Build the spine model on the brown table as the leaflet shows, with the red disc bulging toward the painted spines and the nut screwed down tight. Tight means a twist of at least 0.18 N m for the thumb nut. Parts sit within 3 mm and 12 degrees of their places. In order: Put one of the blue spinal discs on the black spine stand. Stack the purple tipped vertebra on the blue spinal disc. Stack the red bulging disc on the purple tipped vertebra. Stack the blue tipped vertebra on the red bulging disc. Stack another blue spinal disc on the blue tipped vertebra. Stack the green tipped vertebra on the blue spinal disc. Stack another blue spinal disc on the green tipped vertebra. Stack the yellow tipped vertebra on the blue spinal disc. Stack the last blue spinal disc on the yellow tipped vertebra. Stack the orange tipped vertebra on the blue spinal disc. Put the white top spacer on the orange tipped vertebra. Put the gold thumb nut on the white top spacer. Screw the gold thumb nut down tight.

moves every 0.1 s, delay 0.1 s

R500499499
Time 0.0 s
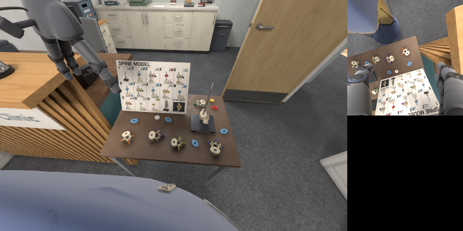C551 R440550326500600500410500544152t500408677i515590678m485590678e548462317

R501499500 B500500501
R503499501500501500500 B499500503
R505499502 B498500505
R507499504500502500500 B497500508
R509499506500502500500 B497500511
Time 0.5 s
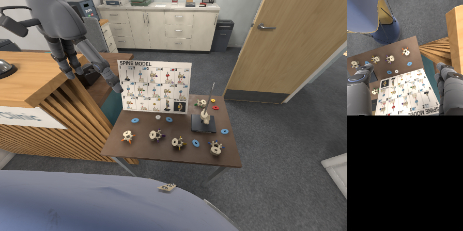C551 R442550327500600500411500545152t500408677i515590678m485590678e551463318

R512500508500503500500 B496500514
R514499509500503500500e514498499 B495500516
R516499509501503500500 B495500517
R517499510501504499500 B494500519
R519499512500504500500 B493500521
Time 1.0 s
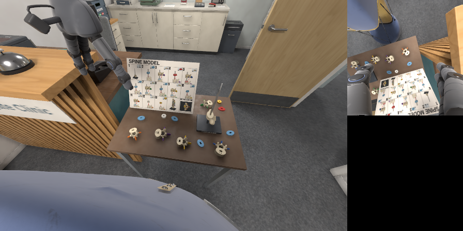C551 R451550333500600500414500551152t500408677i515590678m485590678e559463318

R519499512500504500500e519500498 B493500522
R521499511500505500500e519498497 B493500522
R521498511500505499500e519499498 B493500523
R521499511500504500500e519500498 B493500523
R521500510500504500500 B493499522
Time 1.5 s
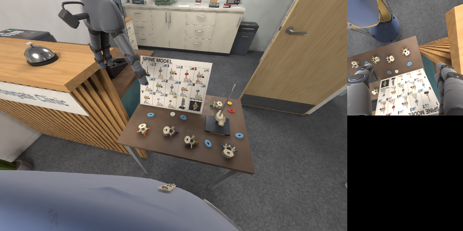C551 R461550339500600500418500558152t500408677i515590678m485590678e568463317

R521499509500505499500 B493499522
R520499509501504499500 B494500521
R518499508501504500500e516499497 B494500519
R516499507500504500500e516499496 B494500518
R515499505500503500500e513500497 B495500516
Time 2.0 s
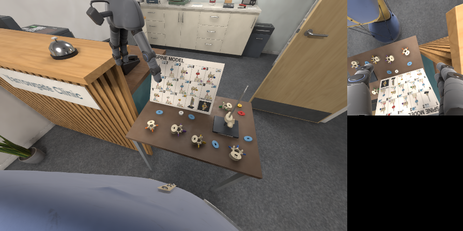C551 R472550344500600500423500564152t500408677i515590678m485590678e577463315

R512499505500502500500e511501498 B496500514
R510499505500502500500e509500498 B497500511
R507499503 B497500508
R505499501500501499500 B498500506
hold
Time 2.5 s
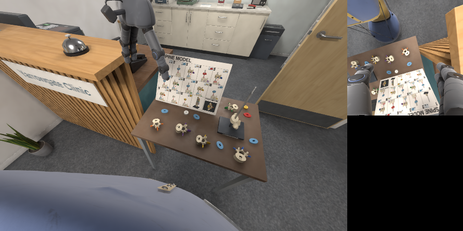C551 R478549347500600500425500567152t500408677i515590678m485590678e582462314

hold
hold
hold
hold
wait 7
R502500498500498500500t500501500i500499500m500499500e504496496
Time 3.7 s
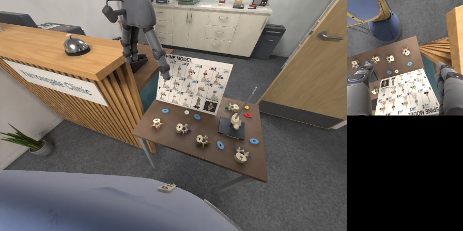C551 R478550347500600500425500567152t500408677i515590678m485590678e581462314

R507501496501495500500e507491490
R511502494501492499500t500504502i500497501m500497501e510486484
R514502493501490499500t500503500i500497500m500497500e511482479
R518503493501487499500t500505501i500496501m500496501e515480476
R522504492501485500500t500512504i500491503m500491503e518480473
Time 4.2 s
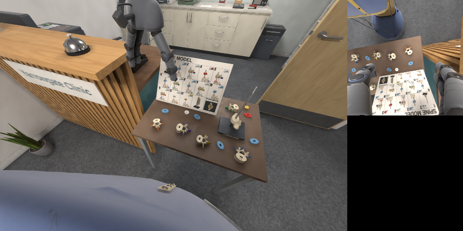C551 R485551344502600502415500553150t500413678i515586679m485586679e586453304

R523506491501485500500t500502499i500497499m500497499e518480472
R523507491502484499500t500503501i500497501m500497501e517482473
R522506491502484499500t500495497i500503498m500503498e519490480
R521506490502485500500t500500498i500499499m500499499e522498486
R521507490501485500500t500501498i500499498m500499498e524501489
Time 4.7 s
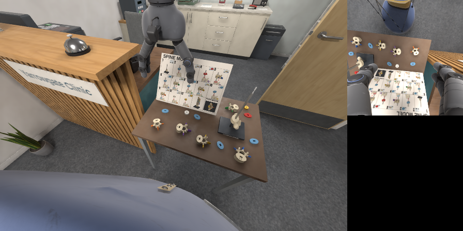C551 R498555340501600506403500526143t500416678i515582679m485582679e596446291

R521508490501484499500t500504499i500498499m500498499
R522507490502484499500t500504499i500497499m500497499
R522506490502484500500t500504500i500495500m500495500
R522506491502485500500t500503500i500495500m500495500
R521507492501485500500t500502500i500495500m500495500e525504487
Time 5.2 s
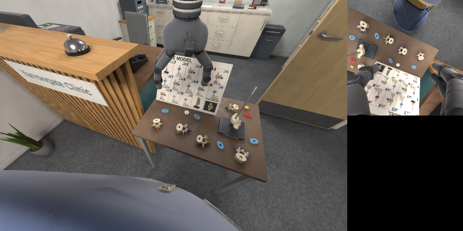C551 R510560335499600509400500496131t500422677i515576678m485576678e610447285

R521506492501484500500t500502500i500495500m500495500
R521505492502484500500t500503500i500495500m500495500
R521506491502484500500t500503500i500495500m500495500
R522506492502485500500t500507500i500495500m500495500
R523506492501485500500t500503500i500495500m500495500
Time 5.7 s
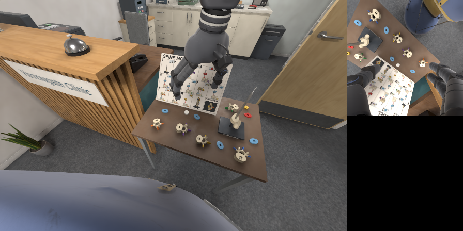C551 R523563330496599512406500466119t500427677i515569678m485569678e624451277

R523506492501484500500t500506500i500494500m500494500e529510482
R522507492502484501500t500502500i500496500e529510481
R521506491502485501500t500507500i500495500m500495500e530512481
R522506490501485501500t500503500
R522506490501484501500t500503500i500495500m500495500
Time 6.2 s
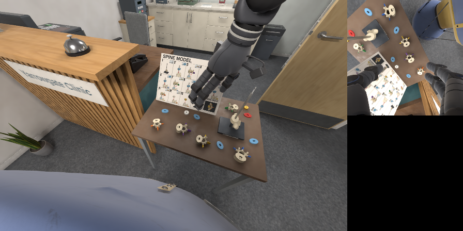C551 R535567326490599513421500439104t500435677i515562678m485562678e640457267

R522506490501484500500t500503500
R522506490501485500500t500504500i500495500m500495500
R521506490501485501500t500504500e527516477
R521506491501485501500t500504500i500496500m500496500
R519505493501486501500t500504500
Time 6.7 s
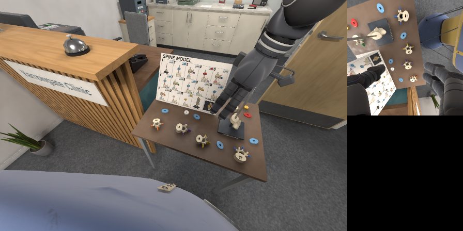C551 R548571321484598511442500418094t500439677i515556678m485556678e654465256

R515504494501489501500t500504500i500497500m500497500
R511503496500492500500t500504500
R507502497500494500500t500504500
R503501499500497500500i500496500m500496500
Ri500499500m500500501
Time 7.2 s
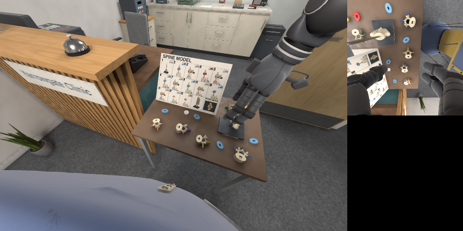C551 R554573319481598510455500411085t500445677i515553678m485553678e661471251

Rm500501500
R498499499i500501500
Ri500501500
hold
R498498499
R497498499
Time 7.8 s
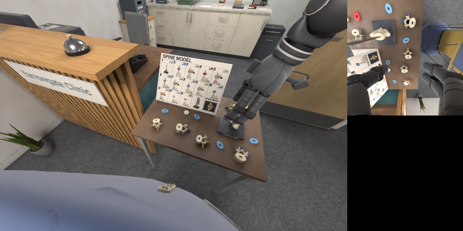C551 R554573319481598509455500411085t500445677i515552678m485553678e660471251

hold
hold
hold
R503500498501498500500m500499500
R508501496501495501500i500499500
R513503494502493502500t500504500i500497500m500497500e517513479
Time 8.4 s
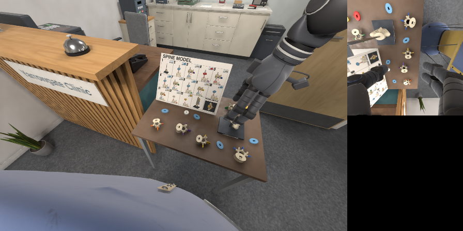C551 R556574318480598510458500409085t500445677i515552678m485553678e663472248

R517505493503491502500t500503500m500497500
R522507492504487503500t500506500i500495500m500495500
R526510491504485503500t500503500i500497500m500497500
R529511490503485503500t500504500i500497500m500497500
R529512491503485504500t500508499i500493500m500493500e524532464
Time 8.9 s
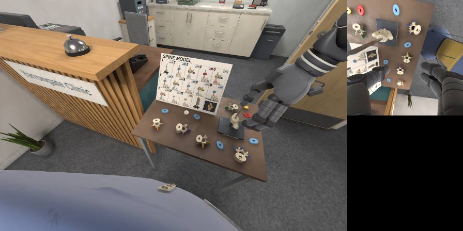C551 R567578314473596510478504403075t500451677i515548678m485549678e675486233

R529514492503485504500t500502500i500498500m500498500e522533464
R529515492503485504500t500506500i500495500m500495500e520534466
R530517493503485504500t500499500i500500501m500499500e517533470
R530519495502486504500t500501500i500498500m500497500e514530475
R529522496501488503500t500503500i500498500e511527481
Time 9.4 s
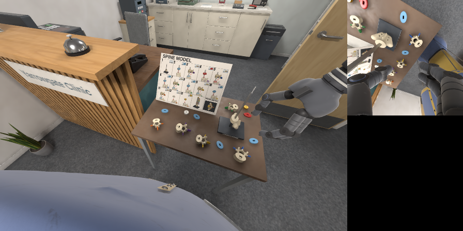C551 R584587310462592507506509401065t500456676i515543678m485544678e685503217

R527524499501490502500t500503500i500496500m500497500e510523484
R525525502501493502500t500504500i500496500m500497500e507520490
R523527505501496501500t500510498i500492499m500491499
R520529507t500501500i500499500m500499500
R517529509t500506499i500495499m500495499
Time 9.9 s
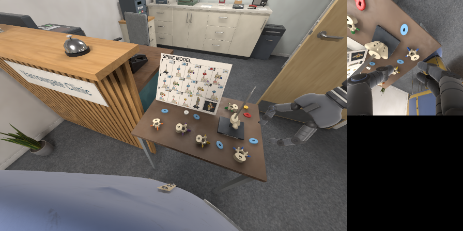C551 R598602311457590502520512403051t500464676i515537678m485537678e688513213

R515529509500500499500t500498501i500499500m500499500
R514531509t500500501i500498501m500497501e502511507
R512533509t500501500i500499500m500499500e502510507
R510532509t500501500i500499500m500498500
R508528509t500503500i500497500m500498500
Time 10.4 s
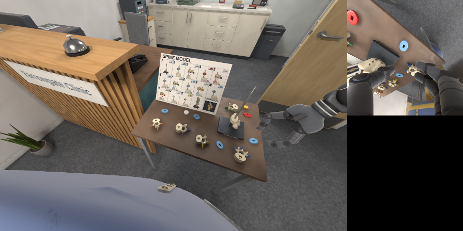C551 R606619316457590501520511403048t500464676i515535678m485535678e689519218

R507523508t500500501i500499500
R505517507t500502500i500498500m500498500
R503511505t500499500i500501500m500499500
R501505502
Rt500499500
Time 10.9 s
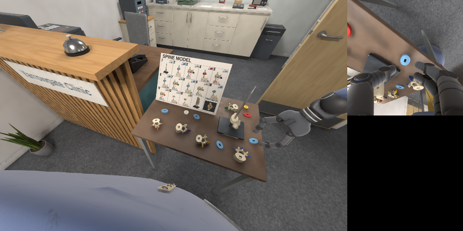C551 R610630320457590502520511403045t500465676i515534678m485533678e690523221

Rm500501500
hold
hold
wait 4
R498500500500501497500t500502500i500499500m500499500
R498502501500503493500t500505499i500496499m500496499
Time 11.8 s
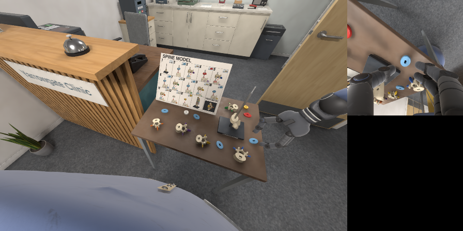C551 R610630320459591502520511403046t500465677i515534678m485534678e690523222

R496503501500505489500t500502500i500498500m500499500e495489516
R494505500499507486500t500505499i500496499m500496499e494485523
R494506500498508485500t500501500i500500501m500500501e492486530
R494506500498507486500t500504500i500497500m500497500e489485534
R494506500497507486500t500500501i500500501m500500501
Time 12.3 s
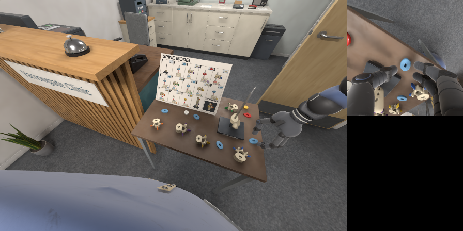C551 R609634320479598504510506401039t500470676i515531678m485531678e686515236

R495505501497508486500t500504499i500497499m500497499
R495504501498506488500t500498500i500499500m500499500
R496503500498504491500
Rt500497501
hold
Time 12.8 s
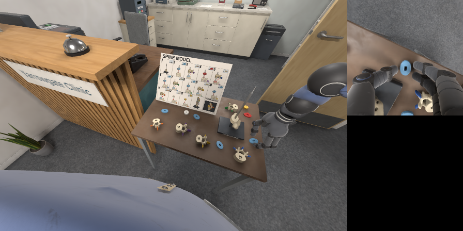C551 R608637320500600500500500400037t500469676i515529678m485529678e680509252

hold
hold
hold
R498500500500501499500
R498501500
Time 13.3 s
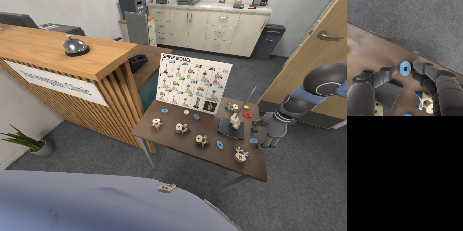C551 R607637321500600500500500400038t500469677i515529678m485529678e680509253

R498501500
R499501499
R499501499
R498501500
R498501500
